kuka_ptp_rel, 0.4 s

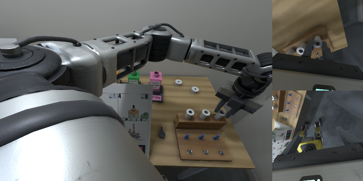R joints 123 51 -81 126 -52 104 -98, 276 -170 404, 0 0 -100, 0 -100 0, 110. L joints 78 17 -87 76 -101 87 -111, 500 52 130, 0 0 -100, 18 -98 0, 27. Torso joints 484. Base. Head 52 49. Camera 89 61 535, 41 52 -75, 78 -62 0

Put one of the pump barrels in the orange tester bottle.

R: PTP_REL {A1 0.02, A2 0.02, A3 0.02, A4 0.05, A5 0.03, A6 -0.01, A7 0.03}
L: PTP_REL {A1 1.03, A2 0.21, A3 0.59, A4 0.67, A5 0.72, A6 1.15, A7 0.48}
L: GRIP(0.1)
